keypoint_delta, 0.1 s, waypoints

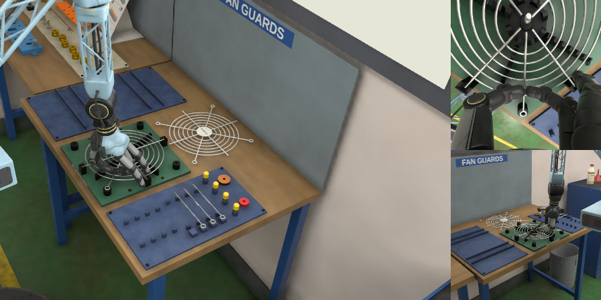R -238 1128 1226, 10 99 3, 98 -10 -17, 0, tips 0 -14 158, 30 97 175, 0 9 161, -30 97 175. Camera 1164, 7 63 77, 99 -11 0

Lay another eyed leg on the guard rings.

R500497498491502505509500503t500494500i500515491m500507500r500514493
